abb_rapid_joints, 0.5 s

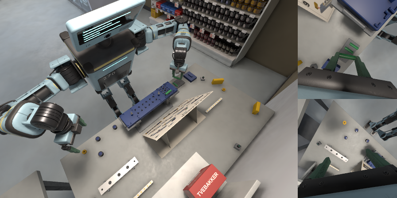R joints 138 68 -86 111 -73 109 -5, 425 -360 314, -1 0 -100, -78 62 1, 110. L joints 116 80 -92 133 -93 88 -15, 362 352 132, 1 1 -100, -93 -38 -1, 49. Torso joints 404. Base. Camera 798 -219 887, -47 31 -83, 64 77 -7
T_ROB_R: MoveAbsJ [138.0,67.6,-85.9,110.8,-73.0,109.1,-5.3], vmax, fine, tool0;
T_ROB_R: g_MoveTo 110.0;
T_ROB_L: MoveAbsJ [116.0,80.4,-92.3,132.9,-93.2,87.8,-15.3], vmax, fine, tool0;
T_ROB_L: g_MoveTo 48.7;
Set_torso [404.3];
Set_base [0.0,0.0,0.0];

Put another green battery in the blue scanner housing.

T_ROB_R: MoveAbsJ [138.1,67.6,-85.8,110.7,-73.0,109.2,-5.3], vmax, fine, tool0;
T_ROB_L: MoveAbsJ [125.0,59.7,-86.8,128.4,-80.9,95.7,46.8], vmax, fine, tool0;
T_ROB_L: g_MoveTo 38.8;
Set_base [-0.1,-0.1,0.0];
